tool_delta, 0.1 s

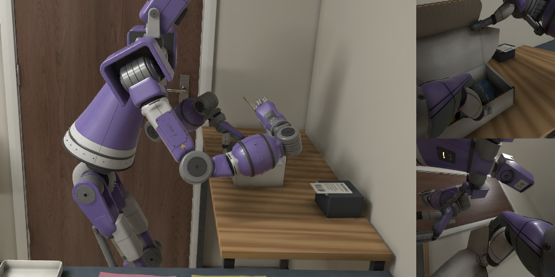R 223 504 1681, 15 28 95, -64 -70 31, 39, tips 16 21 125, 21 76 126, 4 75 125, -12 76 121. L 126 680 1712, 0 94 -34, -100 0 -1, 0, tips 16 -40 124, 20 -53 125, 5 -51 125, -12 -49 121. Base. Camera 748, 2 33 94, 100 -6 0

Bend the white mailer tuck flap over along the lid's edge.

R502498501501498494503t493495499i501495499m500500500r500500500 L500500500t500480491i500510496m500508496r501502499 B500500500
